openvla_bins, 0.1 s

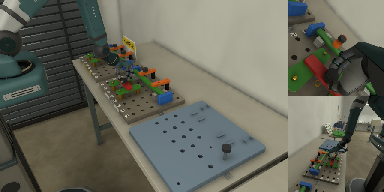R -101 -88 1205, 4 82 57, 78 -38 49, 22, tips 10 28 123, 25 64 125, 6 64 125. Base. Camera 1529, -6 -84 -54

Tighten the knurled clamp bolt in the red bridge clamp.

128 128 128 136 134 137 19 128 128 128 128 128 128 128 128 128 128 128 128
